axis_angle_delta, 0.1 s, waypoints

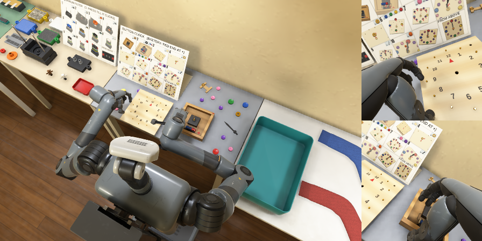R 418 106 151, -1 18 -98, 100 10 1, 64, tips 17 6 123, 27 87 125, 6 87 124, -16 87 121. L 405 403 86, -12 -24 -96, -95 -24 17, 42, tips 17 -6 118, 27 -86 120, 6 -44 75, -13 -40 67. Base. Camera -41 -221 1283, 38 24 -89, 48 -88 -4

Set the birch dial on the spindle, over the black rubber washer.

right position: -0.6 3.0 -1.2; rotation: 0.87 0.20 -0.46 1.9; gripper: 6.4; thumb: 0.0 0.1 0.0; index: 0.0 0.0 0.0; middle: 0.0 0.0 0.0; ring: 0.0 0.0 0.0
left position: -0.6 1.9 -0.8; rotation: -0.10 0.23 0.97 4.0; gripper: 4.2; thumb: 0.0 0.1 0.0; index: 0.0 -0.1 0.0; middle: 0.0 0.0 -0.1; ring: 0.0 0.0 -0.1
base: 0.0 0.0 0.0
